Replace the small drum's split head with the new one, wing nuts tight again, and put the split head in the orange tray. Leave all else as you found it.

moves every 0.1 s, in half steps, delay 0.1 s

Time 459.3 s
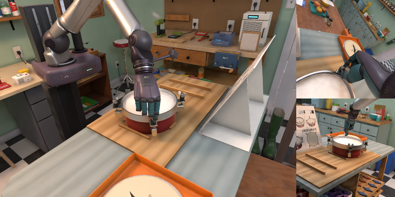C530 R503590376500600500516500401006t515532624i516562626m506544574r490541566l479539560e458495470

R496500499500508500500
R498498499500506500500
R497498501
hold
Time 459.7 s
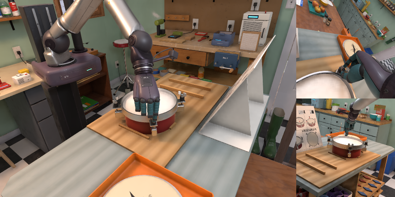C530 R503591376500600500513500401006t515532624i516562626m506544574r490541566l479539560e459495471

hold
R497498501500488500500t500498500i499503500
R497498501500474500500t500494500i499506500
R496498500500464500500t500491500i499508500
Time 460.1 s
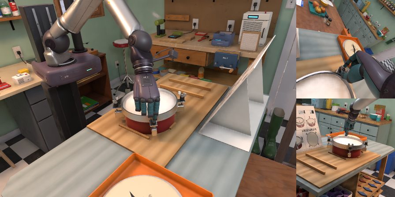C530 R503590376500600500516500401007t515532624i516563626m506544574r490541566l479539560e458495470

R496496500500462500500t500493501i500505500
R496482499500470500500t500485500i500514500
R498466499t500495500i500504500
R497460501t500486500i500514500
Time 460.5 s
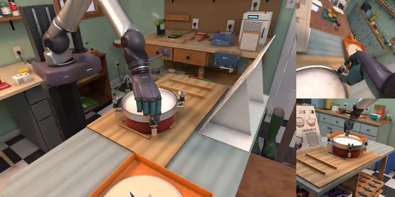C530 R503589376500600500534500406025t515519625i515575626m506544574r490541566l479539560e452489464

R497462501t500486500i500513500
R497474501
hold
Rt500498500
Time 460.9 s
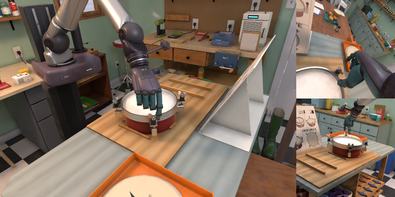C530 R503584376500600500536500407046t515505625i515588626m506544574r490541566l479539560e449486464

hold
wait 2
R496512500t500504500i500497500
R496524500t500510500i500491500
R496530500t500511500i500490500
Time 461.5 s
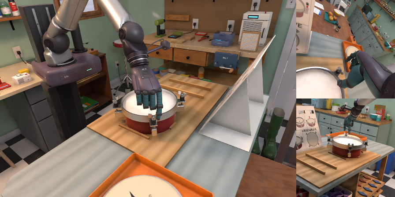C530 R503584376500600500536500407045t515506625i515587626m506544574r490541566l479539560e448486464

R498526499t500501500i500499500
R498514499501496498500t500506499i500494499m500500499r500500498l500500499
R497506501500492500500t500502500i500497500m500499500r500499500l500499500
R496500500t500503500
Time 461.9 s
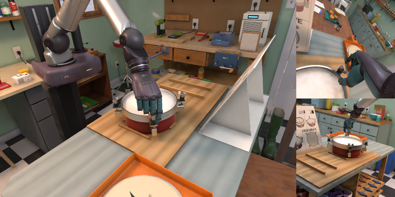C530 R503589376500600501537501407032t515514624i515579625m506544574r490541565l479539559e450488463

Rt500502500i500496500
Rt500501500i499500500
Rr500501500l500501500
Ri500502500
hold
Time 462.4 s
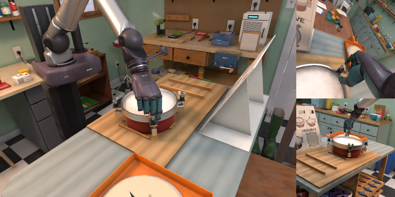C530 R503589376499600500539500408029t515516624i515577626m506543574r490540566l479539560e449487462

hold
R498502499501502498500t500506500i500494500
R498506499501506498500t500512500i500488500
R497508501500510500500t500512500i500488500
R497508501500512500500t500505500i500497500
R497506503500516500500t500504499i500494499m500501499r500500499l500500499
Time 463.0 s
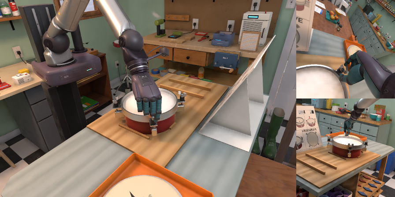C530 R503589376500600501537501407014t515526625i515567626m506543574r490541566l479539560e450488462

R496504500500518500500t500503500i500496500m500501500r500499500l501500500
R497500501500520500500t500502499i500496499
R498500499500522500500t501507499i501492498m500500499r500500498l500500499
R498500499500522500500t500501500i500498500m500500501r500501500l500499500
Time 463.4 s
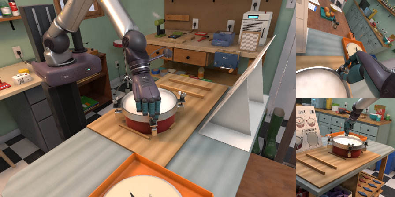C530 R503590376500600501528501404009t515530624i516563625m506544574r490540566l479539559e454491466

R498500499498522499500t500504499i500495499m500500499r500501499l500500499
R497500501498520499500t500507498i501492498m500500497r500500497l500500497
R497498501498520499500t499499501i499502501m500500501r500500501l500500501
R497498501500520500500t500497501i499504501m500500502
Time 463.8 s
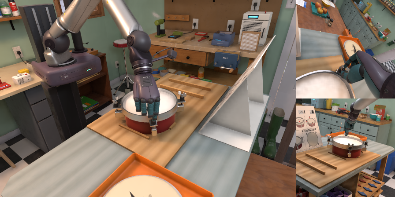C530 R503591376500600500515500401003t515534623i516559625m507544572r490541564l479539558e458494470

R497496501500522500500i499504501r500500502l500500502
R497498501500522500500r500500501
R497500501500524500500i500501500
R496500500500536500500i500500499
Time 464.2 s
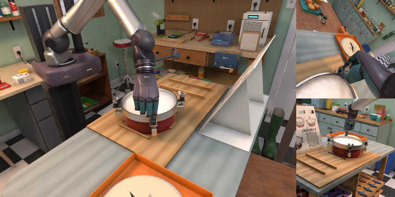C530 R503590376500600500503500400007t515532624i515563626m507544574r491540566l478539560e461498473

R496500499500550500500
R496502499500560500500
R498500499500564500500t500501500
R497500501500566500500
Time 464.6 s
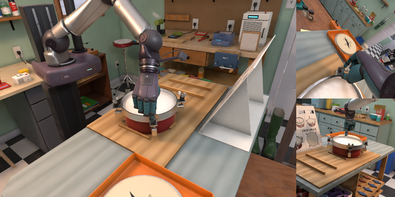C530 R503590376501600500478500402007t515531624i516562625m507544574r491540566l478539559e466505476

R496500500499566502500
R497498501499566502500
R497498501502562501500
R497498501502544501500
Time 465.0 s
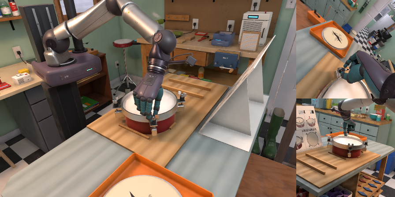C530 R503591376500600500443500418007t515532624i515562625m507544574r491540566l478539559e471515474

hold
R496500500500508500500
hold
hold
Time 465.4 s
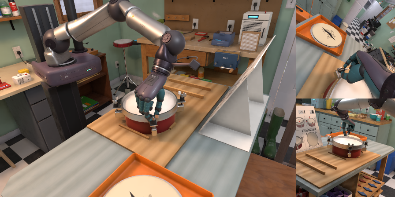C530 R503591376500600500429500430007t515532624i515562625m507544574r491540566l478539559e473519470

R498498499
R498498499500494500500t500496500i500504500
R498496499500480500500
R497496501500468500500t500492500i499507500
R497496501500462500500
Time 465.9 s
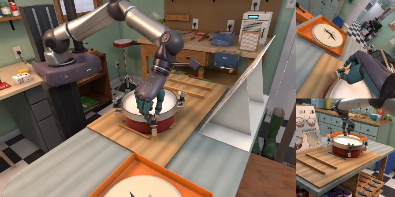C530 R503591376500600500433500426012t515528624i515566625m507544574r491540566l478539559e473518471

R497488501500466500500t501488500i500511500
R496474499500478500500t500487500i500513500
R496464499
R498462499t500487500i500513500e494488504
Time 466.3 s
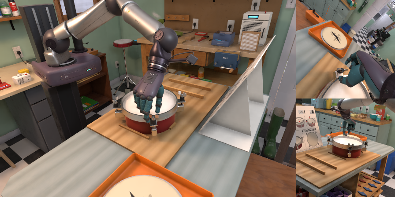C530 R503588376500600500446500416031t515515624i515579625m507544574r491540566l478539559e471513474

R498470499e497494503
Re499498502
hold
hold
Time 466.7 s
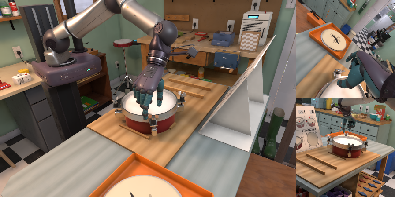C530 R503584376500600500447500415047t515505624i515589625m507544574r491540566l478539559e470511475

hold
R496512500t500507500i500493500
R496524500t500512500i500488500
R496530500t500505500i500495500r500500499
R497526501501492498500t500503500i500496500r499500500
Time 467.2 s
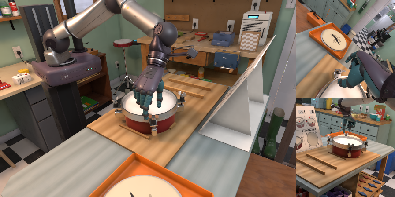C530 R503585376500600500447500415038t515510624i515583625m507544574r491540566l478539559e470512475

R497514501501456498500t500503500i500497500
R497504501501412498500t500503500
R495498502500380500500t500501500i500498500
R495498502500368500500t500506500i500493500m500499499r500500499l501500499
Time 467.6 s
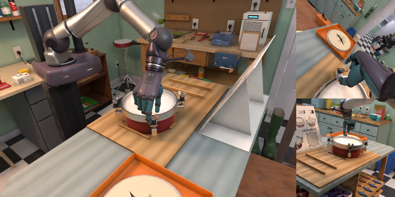C530 R503589376500600501465501406031t515515624i515578625m507544574r490540566l478539559e468508476

R495498502498374499500t500502500i500498500m500499500l501500500
R497498501497386497500t501508499i501493499m500500498r500500498l501500499
R499494502497394497500t500498500i500503500m500500501r500500501l500500501e364428366
R499492502499400497500e365456359
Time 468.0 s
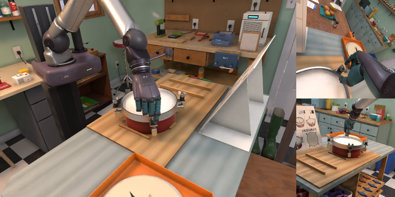C530 R503590376499600502535502407025t515519624i515573625m507543574r490540565l479539559e451489463

R500490500499400497500l500500501e368480361
R498490499500398496500e369504359
R498490499500390496500
R497490497500382494500
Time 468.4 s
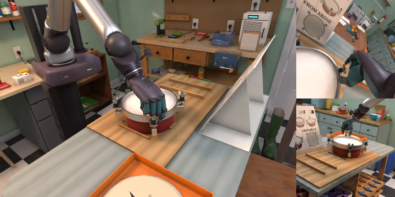C530 R503590377498600501581502441029t515516624i515577625m507543575r490540566l479539560e431484440

R497490497502374494500
R498490495502368494500
R497492497501364496500
R497496497501362496500
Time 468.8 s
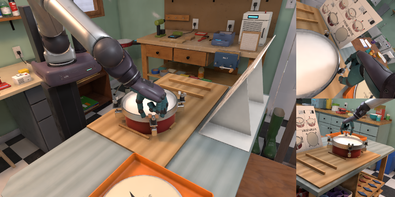C530 R503589377499600500600501507029t515516624i515577625m507543575r490540566l479539560e416494419

R494498498503360499500
R493500497503370499500
R492502499502410501500
R493500501502452501500
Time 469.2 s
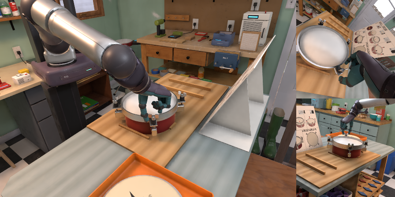C530 R503588376501600499566500575029t515516624i515577625m507543575r490540566l479539560e423514408

hold
hold
hold
R497502501t500502500i500499500
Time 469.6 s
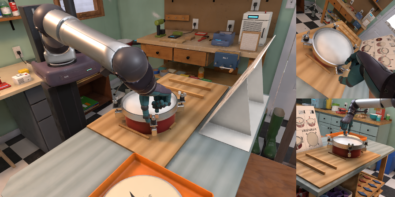C530 R503588376501600500548500587029t515516624i515577625m507543575r490540566l479539560e428520408

R497504501500510500500t500506500i500490500
R497508501500520500500t500512500i500489500
R497508501500532500500t500512500i500489500
R499508504500538500500t500510500i500495500
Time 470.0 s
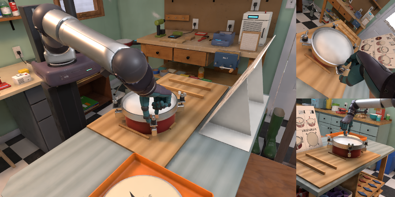C530 R503589376500600500552500585019t515522624i515569625m507543575r490540566l479539560e427519407

R499502502500544500500t500503500i500496500
R497500501500548500500t500499500i500499500
R497498501500552500500t500504499i501494499m500500498r500500499l500500499e470450516
R497498501500550500500t500502500i500499500m499500500l501500500
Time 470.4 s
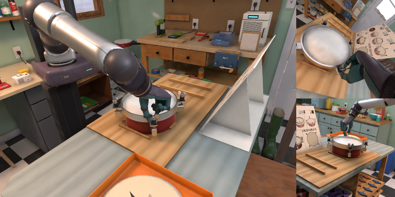C530 R503591376500600500571500571009t515530624i515563625m507543575r490540566l479539560e421513408

R497498501500536500500t500504499i500496499m500500499l500500499
Rt500506498i501493498m500500497r500500497l500500498
Rt500499500i500501500m500500501r500500501l500500501
Rm500500501r500500501l501500501
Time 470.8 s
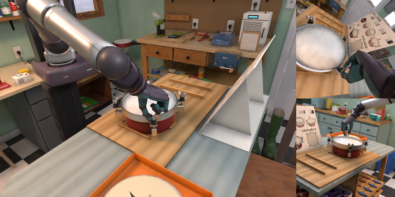C530 R503590376500600501585500553003t515534623i515561625m506543573r490540565l478539559e418507410

Rt500500501i500498499
Rt501506499i501492498m500500498r500501498l500500498
R499498502500502500500t501509497i502490497m500500497r500500497l501500497
R501498503500506500500t501509497i502488497m500500497r500500497
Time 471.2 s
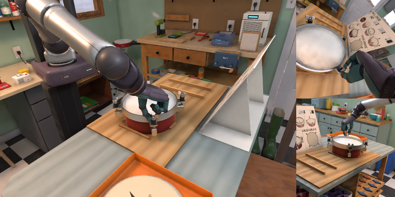C530 R503590376500600500585500552003t515534624i516562625m506543574r490540566l479539559e418506410

R499498502500514500500m500500497r500500497l501501497
R499498502498522499500m500500497r500500497
R497498501498530499500t501509497i501489496m500500497r500500497l500500498
R497500503500534500500m500500497r500500497l500500498
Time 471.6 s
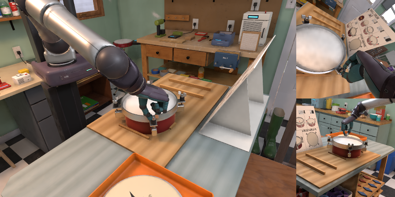C530 R503590376500600500588500547002t515535623i516560625m507544570r490540561l479540555e417505411

R497500501500536500500t502508498i501491497m500500497l500500498
R497500501501536498500t503507498i501493498m500500497r500501497l500501498
R497498501500538500500t504508498i501492498m500500497l500501498
R497498501500538500500t505510497i501491497
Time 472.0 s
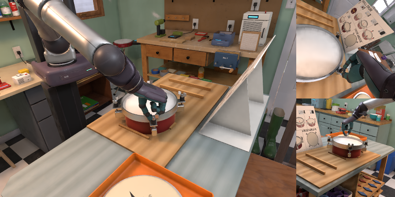C530 R503591376500600500596500528002t513535623i516559625m507544566r490540558l479540553e416500414

R498498499500538500500t506511497i501490497m500501498r500501499l500501499
R498498499498536499500t508511497i501489496
R498498499498536499500t509511497r500501499
R496498499498536499500i501490497r500501499
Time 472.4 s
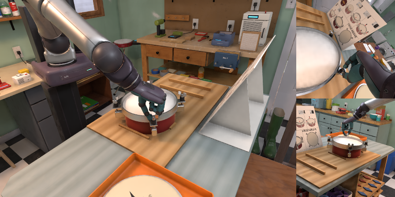C530 R503591377500600501600500508002t511535623i516559625m507545563r490541557l478541551e415495418

R496498499500538500500
R496498499500538500500
R496498499500538500500t505511497i501488496r499501500
R496498499498538499500
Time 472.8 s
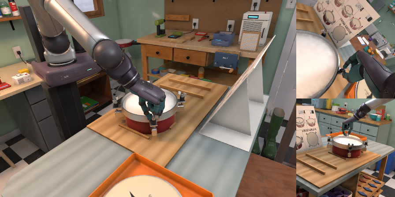C530 R503591377500600501599500487002t511535623i517559625m507545563r490542556l478542551e417491422

R496498499498538499500
R495498496498538499500
R495498496500538500500t509512497
R494498498499538502500
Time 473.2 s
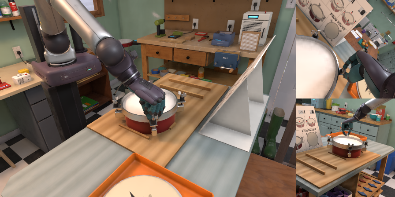C530 R504591377501600500594500467001t508535623i517558625m507545563r490543556l478542551e420487428

R494498498499532502500
hold
Rt511512497
hold
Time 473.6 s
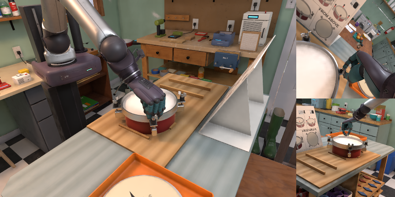C530 R504591377500600500587500451001t507535623i517558625m507545563r490543556l478542551e426485434

hold
R494500498500510500500
R494500500500518500500
R496498500499524502500
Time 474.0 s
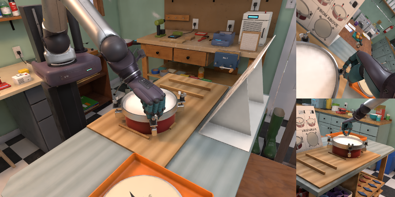C530 R504591377500600500586500449001t508535623i517558625m507545563r490543556l478542551e426485435

R496498500499524502500t513512497
R496500500499524502500
R496500500500526500500
R496500500500526500500
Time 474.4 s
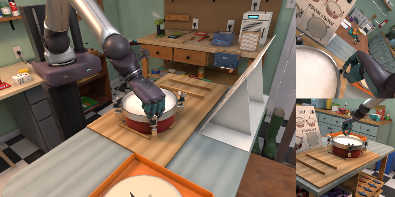C530 R504591377500600500579500439001t508535623i517558625m507545563r490543556l478542551e431484441

R494500500499524502500
R494500500499524502500
R494500500499522502500
hold
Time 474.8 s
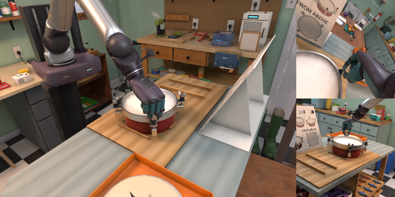C530 R504591377500600500570500429001t508535623i517558625m507545563r490543556l478542551e437484447

hold
hold
R494500500500504500500
hold
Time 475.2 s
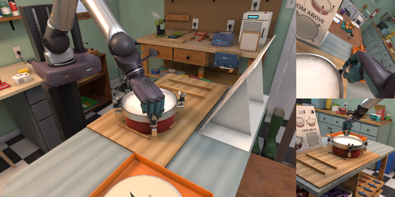C530 R504591377500600500566500425001t508535623i517558625m507545563r490543556l478542551e439484450

hold
R497498501500500500500
hold
hold
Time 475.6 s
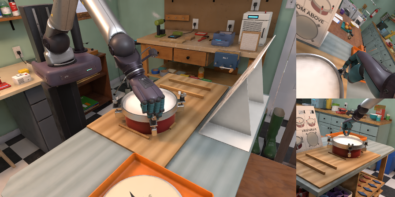C530 R504590377501600500566499425001t508535623i517558625m507545563r490543556l478542551e439484450

hold
R497498501500500500500
hold
hold
hold
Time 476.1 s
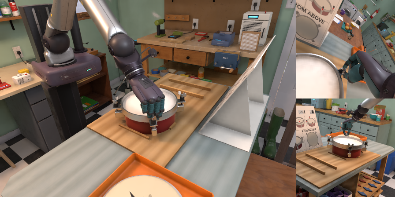C530 R504590377501600500567499425001t508535623i517558625m507545563r490543556l478542551e438484449

R496498500499490502500t510509498i500493498
R494498500499476502500t503502500i500498500
R494496500499462502500t500499500i500501500
R494492500500456500500
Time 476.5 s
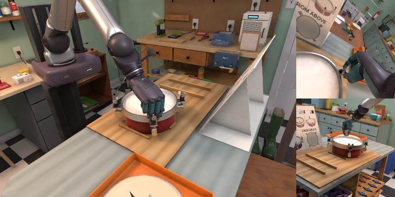C530 R504590377501600500571500429002t508535623i517558625m507545563r490543556l478542551e436484447

R496482499500454500500t500497500i500502499
R496470500500452500500t500499500i500499500
R493466501500450500500t501492501i500507500m500500502r500499501l500499501
R490468504501450498500t504487501i499514500m500499506r500500503l500500503
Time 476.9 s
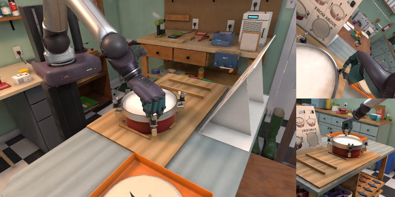C530 R503588377500600500586500449005t507533623i517561625m507545563r490543556l478542551e426484436

R483476510501452498500t505488501r500499504l500499503
R477484514501452498500t505492500i499507500m500500506l501498506
R475488520501452498500i499502500m500500506r501497504
R475490520501450498500t502499500r500498504l500500503
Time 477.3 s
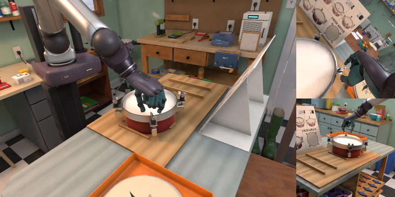C530 R501584378500600500597500476023t512520624i516574625m507544569r490542560l478540555e416485429

R475490520500452500500r500498503l501500502
R475492520500452500500r500500502
R474492522500452500500r500500502l501500501
R474492522500450500500t501500500l500500501
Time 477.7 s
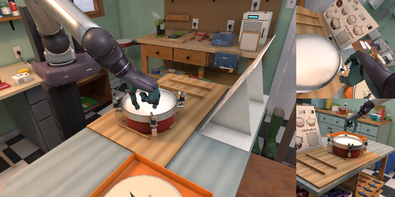C530 R497583381500600500600500504025t514519624i515574625m507544574r490539564l479539559e409487424

R474490522502450501500r500501501
R474492522502452501500
R472494521502452501500
R471496523501452498500
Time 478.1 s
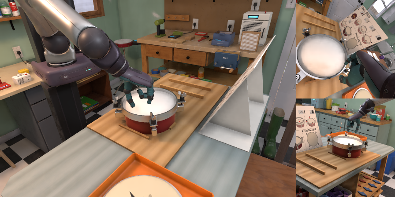C530 R493582384500600500595500532025t515519624i515574625m507544574r490540566l479539560e406490420

R471496523500452500500
R471496525500452500500
R472496526500452500500
R472498527502452501500t500499500i500501500e506512490
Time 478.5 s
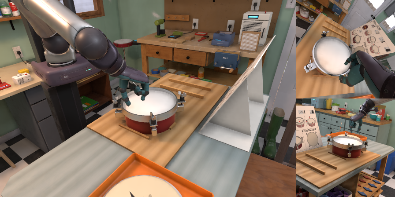C530 R489581388500600500582500557025t515519624i515574625m507544574r490540566l479539560e404492417

R471498523502452501500
R474498522500452500500t500498500i500502500
R475500520500450500500
R475502518500450500500t500497500i500503500
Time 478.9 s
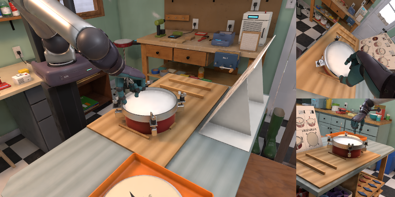C530 R484581392500600500564500577026t515518624i515575625m507544574r490540566l479539560e404494416

R477502519500452500500i500502500
R477500521500452500500t500497500i500502500
R477502521499452502500
R475502520500452500500t500498500i500502500
